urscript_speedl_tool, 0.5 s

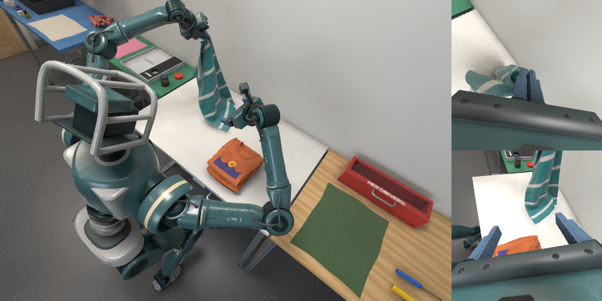R 83 561 608, -34 60 72, 72 -33 62, 100. L -37 501 995, 53 67 51, 82 -57 -9, 4. Base. Camera 1690, 7 80 60, 100 -9 0

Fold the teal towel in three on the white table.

speedl(in_tool([0.000, 0.000, 0.000, 0.00, 0.00, 0.00]), a=5) # right
rq_move(23) # right
speedl(in_tool([0.000, 0.000, 0.000, 0.00, 0.00, 0.00]), a=5) # left
rq_move(255) # left
set_base([0.000, 0.100, 0.002])
